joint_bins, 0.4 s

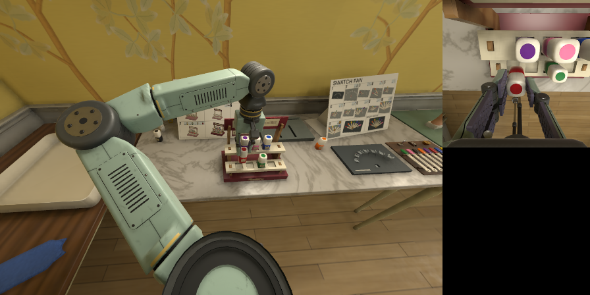R joints -57 109 74 118 66 96 107, 620 -43 157, -1 1 -100, 15 -99 -1, 28. Torso joints 616. Base. Camera 236 7 547, 70 6 -71, 9 -100 0

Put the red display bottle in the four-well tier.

124 122 135 134 136 123 129 1 128 128 128 128
